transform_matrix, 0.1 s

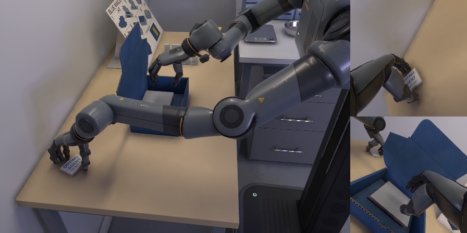R 547 -15 125, 21 3 -98, 97 13 21, 47, tips 17 15 123, 26 79 125, 6 79 124, -15 78 121. L 771 291 20, 9 19 -98, -93 37 -2, 69, tips 16 -4 123, 27 -89 125, 6 -89 125, -16 -89 121. Base. Camera 348 865 699, 14 -76 -63, -99 -16 -3
right matrix: -0.136 0.969 0.207 0.547 0.991 0.134 0.027 -0.015 -0.001 0.208 -0.978 0.125; gripper: 0.047; thumb: 0.017 0.015 0.123; index: 0.026 0.079 0.125; middle: 0.006 0.079 0.124; ring: -0.015 0.078 0.121
left matrix: -0.362 -0.928 0.091 0.771 -0.909 0.373 0.186 0.291 -0.207 -0.015 -0.978 0.020; gripper: 0.069; thumb: 0.016 -0.004 0.123; index: 0.027 -0.089 0.125; middle: 0.006 -0.089 0.125; ring: -0.016 -0.089 0.121
base: 0.000 0.000 0.000

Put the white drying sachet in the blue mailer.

right middle: 0.006 0.079 0.125; ring: -0.016 0.078 0.121
left matrix: -0.362 -0.928 0.091 0.771 -0.909 0.373 0.186 0.292 -0.207 -0.015 -0.978 0.018; middle: 0.006 -0.090 0.125
